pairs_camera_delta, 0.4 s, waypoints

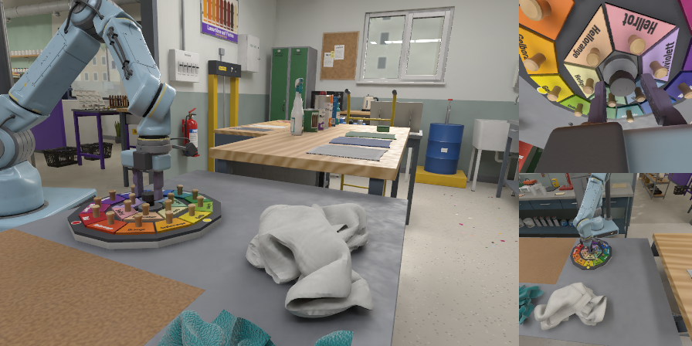R -217 43 700, -3 97 23, -89 -13 44, 44. Base. Camera 268, 3 -97 -23

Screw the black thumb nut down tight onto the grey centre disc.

position x=+3 y=-2 z=+9 rotation rx=+0.8 ry=-25.3 rz=-6.0 | base forward=+0 left=+0 turn_left=+0.0
